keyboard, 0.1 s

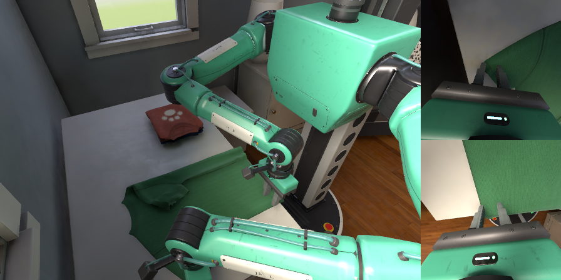R 180 611 421, 1 100 0, -47 1 88, 30. L -33 614 205, 1 100 0, -26 0 96, 25. Base. Camera 628, 0 67 74, 100 0 0

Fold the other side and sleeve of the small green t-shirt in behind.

R> f1 x3 L> x1
